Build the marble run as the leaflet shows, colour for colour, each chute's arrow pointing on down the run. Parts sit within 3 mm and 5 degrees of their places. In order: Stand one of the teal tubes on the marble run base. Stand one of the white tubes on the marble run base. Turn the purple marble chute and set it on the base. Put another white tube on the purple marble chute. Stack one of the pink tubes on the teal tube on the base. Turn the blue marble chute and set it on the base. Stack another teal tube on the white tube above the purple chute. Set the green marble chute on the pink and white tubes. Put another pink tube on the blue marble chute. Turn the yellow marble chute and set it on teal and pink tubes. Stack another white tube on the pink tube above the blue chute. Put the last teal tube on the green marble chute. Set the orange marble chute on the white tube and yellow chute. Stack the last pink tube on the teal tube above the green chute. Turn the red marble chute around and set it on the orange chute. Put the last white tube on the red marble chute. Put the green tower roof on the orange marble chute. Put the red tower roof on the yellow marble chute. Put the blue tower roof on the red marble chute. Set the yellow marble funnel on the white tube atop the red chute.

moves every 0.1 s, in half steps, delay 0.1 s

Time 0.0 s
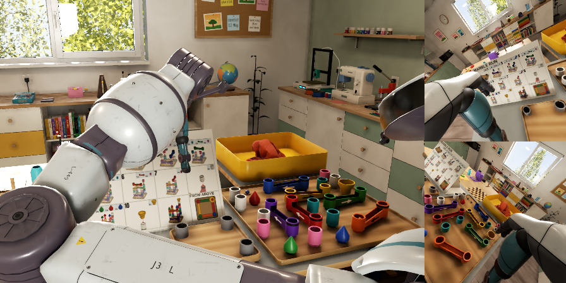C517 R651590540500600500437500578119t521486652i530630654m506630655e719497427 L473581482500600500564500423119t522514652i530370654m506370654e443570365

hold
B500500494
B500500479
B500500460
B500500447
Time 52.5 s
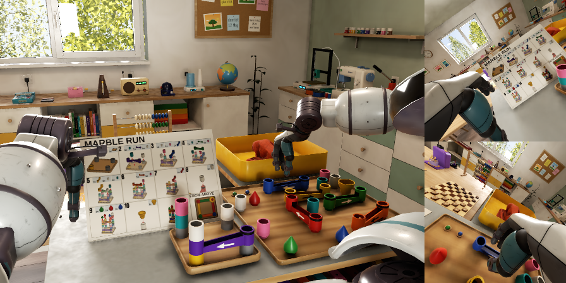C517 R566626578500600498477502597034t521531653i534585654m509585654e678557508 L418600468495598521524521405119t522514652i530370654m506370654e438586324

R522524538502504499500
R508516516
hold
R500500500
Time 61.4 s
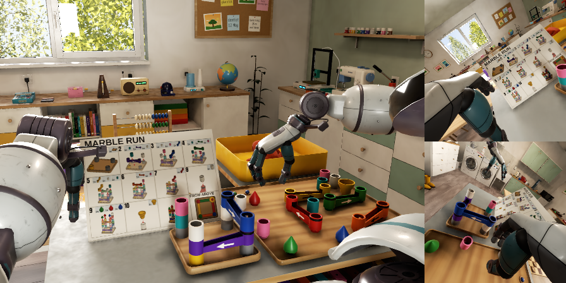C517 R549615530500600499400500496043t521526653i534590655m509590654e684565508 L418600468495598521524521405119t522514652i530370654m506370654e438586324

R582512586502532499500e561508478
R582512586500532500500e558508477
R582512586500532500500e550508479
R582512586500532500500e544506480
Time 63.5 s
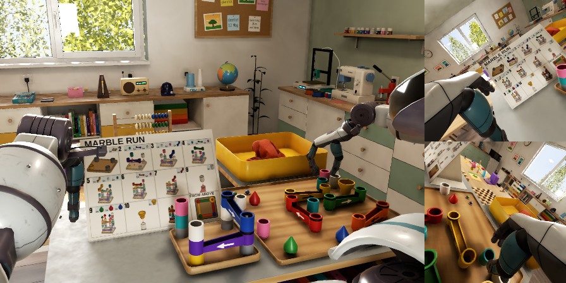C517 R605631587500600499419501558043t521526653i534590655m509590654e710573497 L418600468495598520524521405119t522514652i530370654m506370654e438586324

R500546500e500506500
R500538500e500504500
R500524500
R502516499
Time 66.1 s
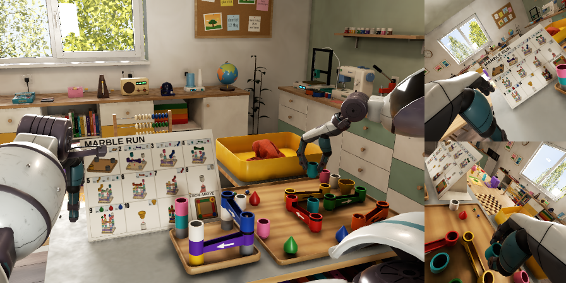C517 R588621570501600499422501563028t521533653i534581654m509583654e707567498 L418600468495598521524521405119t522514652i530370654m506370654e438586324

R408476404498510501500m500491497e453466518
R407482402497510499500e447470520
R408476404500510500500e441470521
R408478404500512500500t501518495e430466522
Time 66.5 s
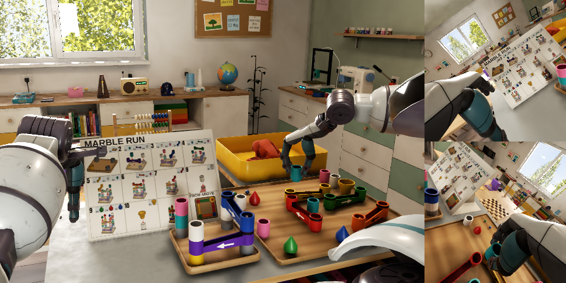C517 R569617551501600499427501568028t522534653i533582654m509583654e699561501 L418600468495598520524521405119t522514652i530370654m506370654e437587324

R409480403500512500500e425462521
R408478404500512500500e412462521
R408478404500512500500e404460518
R408478404498512501500e397460515
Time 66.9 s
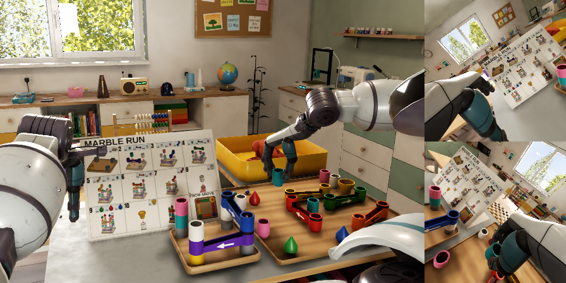C517 R551612531501600500433501574028t521534653i533582654m509583654e684553506 L418600468495598520524521405119t522514652i530370654m506370654e438586324

R409480405500512500500e393458510
R409480405500512500500e386458505
R408478404500512500500e383458500
R409478401499510498500e379456492
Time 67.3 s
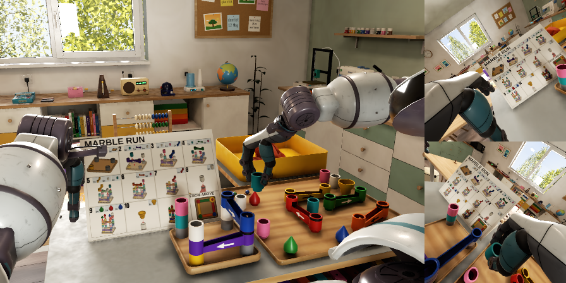C517 R532608513501600500440501580028t521534653i533582654m509583654e663545508 L418600468495598520524521405119t522514652i530370654m506370654e438586324

R409478403500510500500e376460485
R408478404500510500500e375462479
R408482404500510500500e375464472
R409482405500508500500e376466465
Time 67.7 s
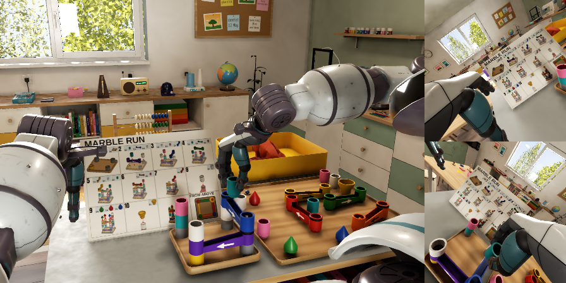C517 R514603493501600499446501584028t521533653i533582654m509583654e638537505 L418600468495598520524521405119t522514652i530370654m506370654e438586324

R416488411500506500500e387476464
R428492422500504500500e403482464
R449504445e429496476
R469510466501502502500e452516491
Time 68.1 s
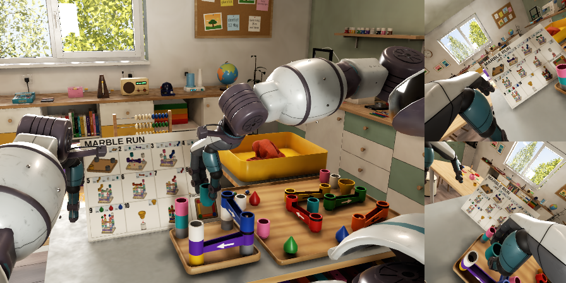C517 R497601475502600500450501587028t521533653i533582654m509583654e615531498 L418600468495598520524521405119t522514652i530370654m506370654e438586324

R486512487e477524503
hold
hold
hold
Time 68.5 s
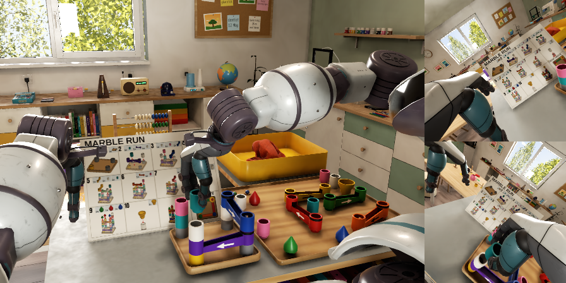C517 R493602471501600500451501587028t521533653i533582654m509583654e609534497 L418600468495598520524521405119t522514652i530370654m506370654e438586324

hold
hold
R496518497
R493534495
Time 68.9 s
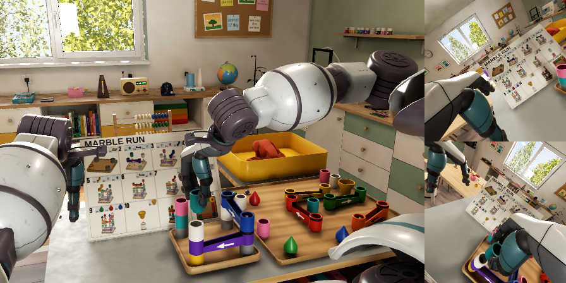C517 R493602471501600500451500587028t521533653i533582654m509583654e609534497 L418600468495598521524521405119t522514652i530370654m506370654e438586324

R493542495
R496534500
R500526500
R500518500
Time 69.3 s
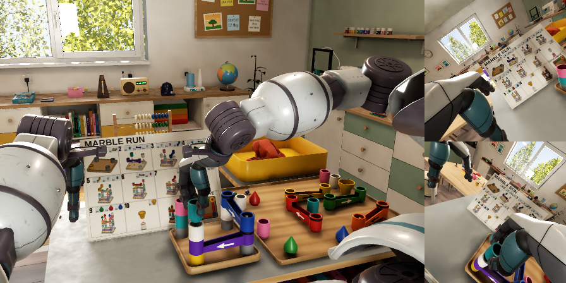C517 R492608470501600500451501587028t521533653i533582654m509583654e607538498 L418600468495598520524521405119t522514652i530370654m506370654e438586324

R500512500e500500500
R500510500
R500508500
R500508500
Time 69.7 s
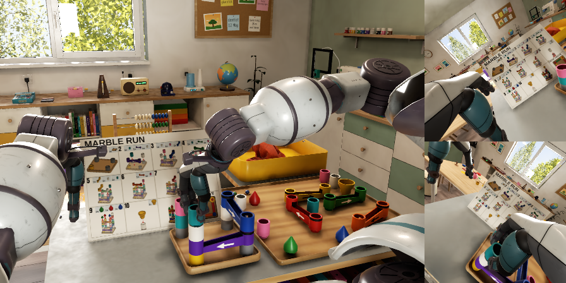C517 R492612470501600500451501587028t521533653i533582654m509583654e606539498 L418600468495598520524521405119t522514652i530370654m506370654e438586324

hold
hold
R500502500
hold
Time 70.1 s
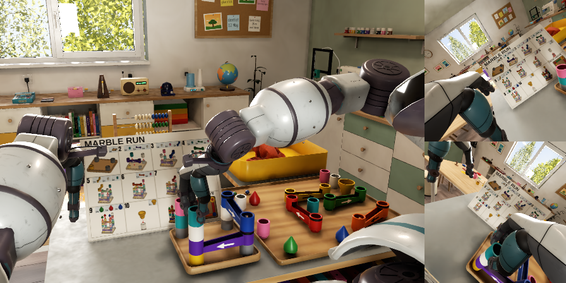C517 R492613470501600500451500587028t521534653i533582654m509583654e606539499 L418600468495598521524521405119t522514652i530370654m506370654e438586324

hold
Rt500509498i500495499m500495498
Rt500501500i500499500m500499500
Rt500499500i500501500m500501500
hold
Ri500501500m500501500
R500498500t500499500i500502500m500501500
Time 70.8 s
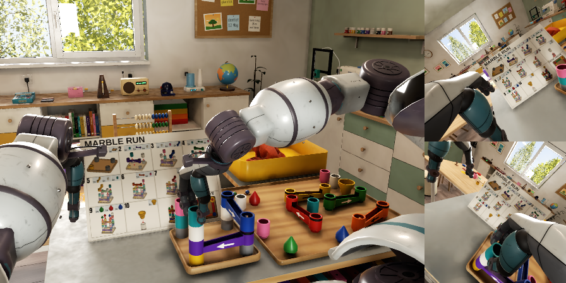C517 R492613470501600500451500587032t521531653i534583655m509584655e606539499 L418600468495598520524521405119t522514652i530370654m506370654e438586324

R500482500t500496500i500506500m500505500
R504462503498502501500t500499500i500502500m500502500
R517446511t500501500i500499500m500499500e530474501
R536444526i500498500e547472505
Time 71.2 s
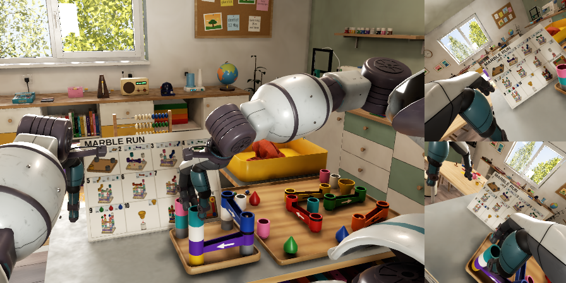C517 R492609471501600499452501588038t521529653i534587655m509588655e607538498 L418600468495598520524521405119t522514652i530370654m506370654e438586324

R565460548e579482518
R589482564e602500528
R605504577e620512533
R608518579499502498500e624522531
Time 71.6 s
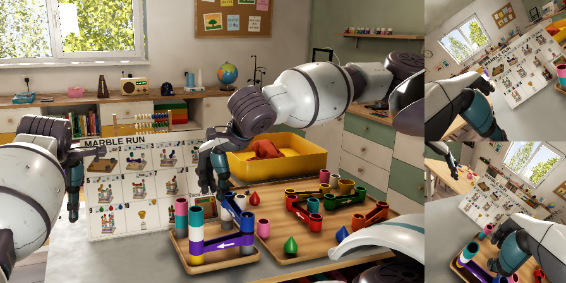C517 R506602480500600499452501588034t521531653i534585655m509585655e622535502 L418600468495598521524521405119t522514652i530370654m506370654e438586324

R610524578e626528525
R610524578e629532519
R610524578500502500500e629530510
R611526580e625536503
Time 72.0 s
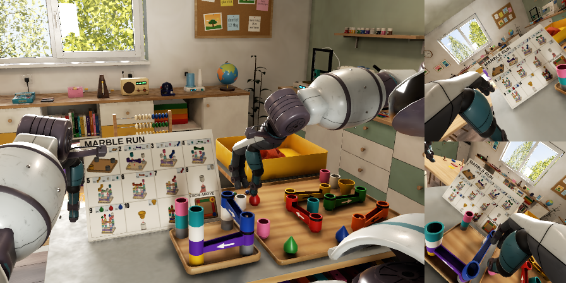C517 R528607496501600499453501588034t521531653i534585655m509585655e647540507 L418600468495598521524521405119t522514652i530370654m506370654e438586324

R610524578500502500500e629538497
R610524578e625542490
R610524578501502497500e624540483
R610524578e619542477
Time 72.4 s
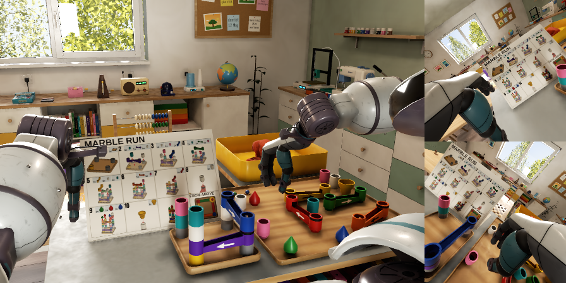C517 R550612512500600499454501589034t521531653i534585655m509585655e674548507 L418600468495598521524521405119t522514652i530370654m506370654e438586324

R610524578500504500500e615542470
R610526578500504500500e612542465
R612526577e605542459
R610524578e597542457
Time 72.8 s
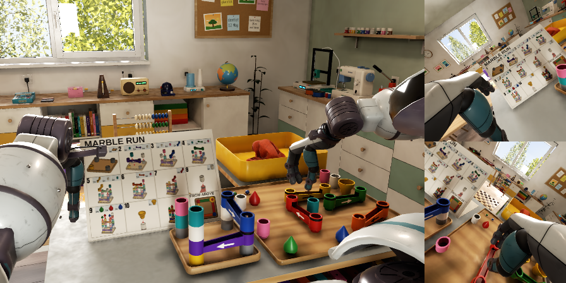C517 R572617527501600499455501589034t521531653i534585655m509585655e697556501 L418600468495598521524521405119t522514652i530370654m506370654e438586324

R611524580500502500500e593544454
R610524578e584540453
R610526578500502500500e576536452
R609526577e568536454
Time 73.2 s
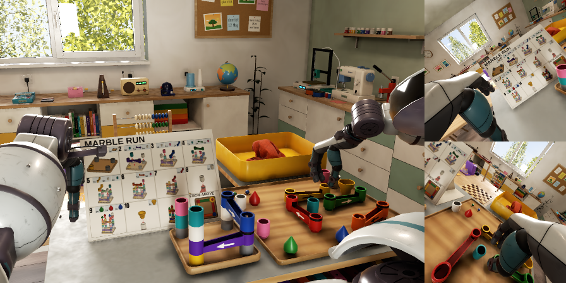C517 R595622543500600498456502590034t521531653i534585655m509585655e716565492 L418600468495598521524521405119t522514652i530370654m506370654e438586324

R599526570502502499500e555528458
R585528560
R560532541
R534526527
